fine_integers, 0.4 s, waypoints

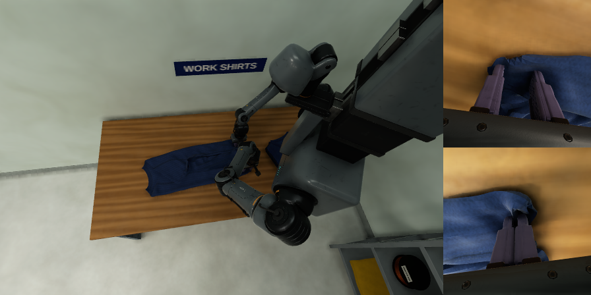R 308 -268 17, 1 0 -100, -78 -62 -1, 5. L 181 -132 17, 0 0 -100, 78 62 0, 35. Base. Camera 230 407 1271, 11 -43 -89, -91 -40 8
30786,-26752,1673,-28271,13588,-121,478,18129,-13223,1654,-13594,-28292,14,3496,0,0,0

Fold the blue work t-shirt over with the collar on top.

30776,-26680,1168,-28273,13612,-137,609,17896,-12935,2737,-13586,-28289,19,3910,-2,-1,0
